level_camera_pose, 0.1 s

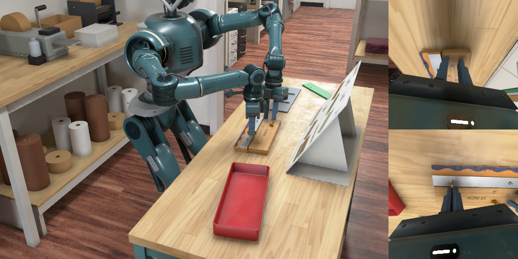R 184 699 1326, 0 100 0, 11 0 99, 2. L 274 721 1484, -8 98 -20, 81 -5 -58, 22. Base. Camera 760, -1 46 89, 100 3 0
R546675582500600500511500599002 L569680621492598480581495442022 B500500500

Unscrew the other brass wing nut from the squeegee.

R550675581500600500511500599000 L569682621493598481581494441022
